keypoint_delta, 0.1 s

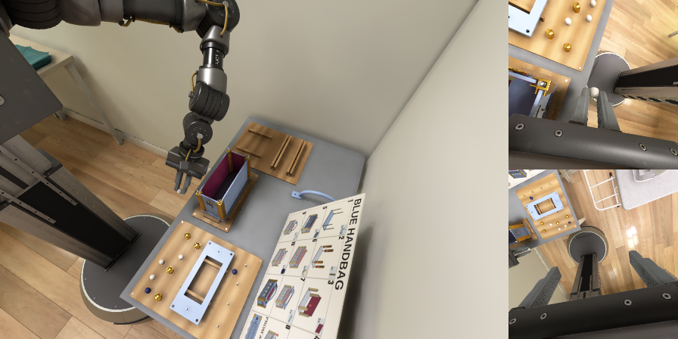R -399 218 4, 0 100 0, -53 0 -85, 110. L -213 626 366, -34 85 -39, -92 -22 32, 14. Camera 735, 2 82 57, 100 -2 0

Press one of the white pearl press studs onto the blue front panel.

R500500500499501499499500499 L507518564534464424508464448
